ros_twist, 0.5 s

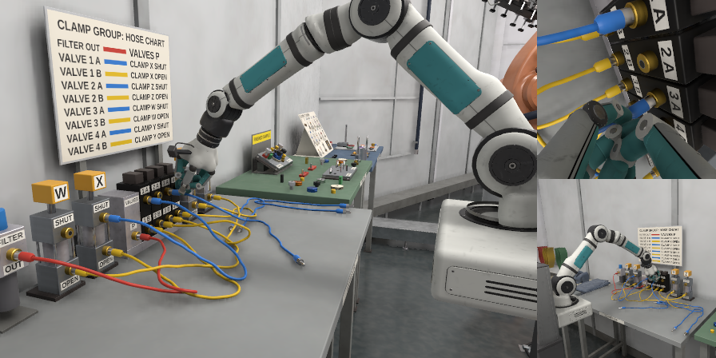R 788 -39 133, 49 5 -87, 37 -92 15, 12, tips 0 -4 142, -20 6 93, 16 21 147, -7 9 148, 12 4 124. Base. Camera 159 806 393, 40 -89 -22, -91 -41 1

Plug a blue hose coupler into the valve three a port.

twist: {linear: {x: -0.006, y: -0.001, z: 0.000}, angular: {x: 0.00, y: 0.00, z: 0.00}}
gripper: {position: 0.000}
thumb: {thumb_x: 0.000, thumb_y: -0.005, thumb_z: 0.008}
index: {index_x: 0.000, index_y: 0.000, index_z: 0.000}
middle: {middle_x: 0.000, middle_y: 0.000, middle_z: 0.000}
ring: {ring_x: -0.006, ring_y: 0.008, ring_z: 0.005}
little: {little_x: 0.000, little_y: 0.000, little_z: 0.000}
cmd_vel: {linear: {x: 0.001, y: 0.000}, angular: {z: -0.001}}
